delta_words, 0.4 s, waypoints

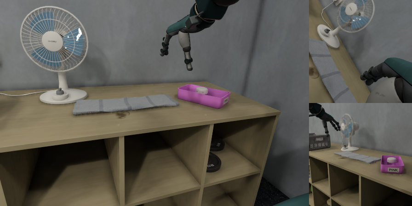R 68 71 606, 1 94 33, -61 -25 75, 96, tips 15 -12 123, 21 105 124, 4 106 125. Camera 993, 1 34 94, 100 -4 0

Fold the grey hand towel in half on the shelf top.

done
